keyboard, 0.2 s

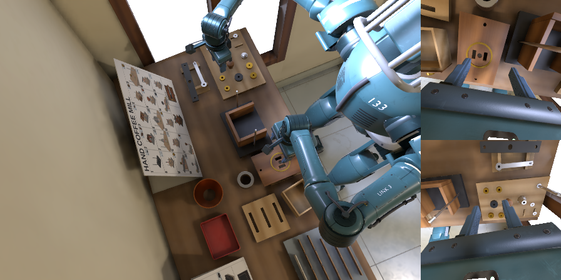R -64 1048 615, 0 100 0, -49 0 87, 44. L 134 1129 326, -12 99 -3, -36 -1 93, 77. Base. Camera 1241, -8 95 31, 100 9 0

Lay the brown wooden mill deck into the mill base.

L> d4 f14 s17 i1 l5 z5
